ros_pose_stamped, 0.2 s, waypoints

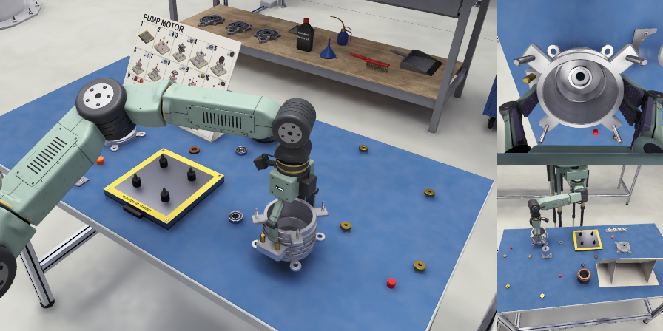R 581 -467 102, 1 -1 -100, 94 -33 1, 109. Base. Camera -123 -608 796, 75 25 -61, 31 -95 0
pose: {position: {x: 0.5814, y: -0.4670, z: 0.1024}, orientation: {x: 0.815, y: 0.580, z: 0.001, w: 0.008}}
gripper: {position: 0.1089}
base: {forward: 0.0000, left: 0.0000, turn_left: 0.000}

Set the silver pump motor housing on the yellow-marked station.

pose: {position: {x: 0.5877, y: -0.4140, z: 0.1192}, orientation: {x: 0.813, y: 0.582, z: -0.001, w: 0.003}}
gripper: {position: 0.0960}
base: {forward: -0.0002, left: 0.0001, turn_left: 0.000}
